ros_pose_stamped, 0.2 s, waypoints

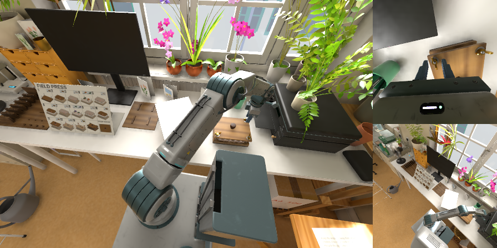R -336 -536 102, 0 0 -100, 11 99 0, 34. Base. Head -80 53. Camera -64 77 773, 10 -60 -80, -99 -17 0
pose: {position: {x: -0.3362, y: -0.5357, z: 0.1023}, orientation: {x: -0.054, y: -0.999, z: 0.002, w: 0.001}}
gripper: {position: 0.0341}
base: {forward: 0.0000, left: 0.0000, turn_left: 0.000}
head: {pan: -1.400, tilt: 0.919}

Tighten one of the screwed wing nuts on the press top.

pose: {position: {x: -0.3348, y: -0.5359, z: 0.0905}, orientation: {x: -0.054, y: -0.999, z: 0.002, w: 0.001}}
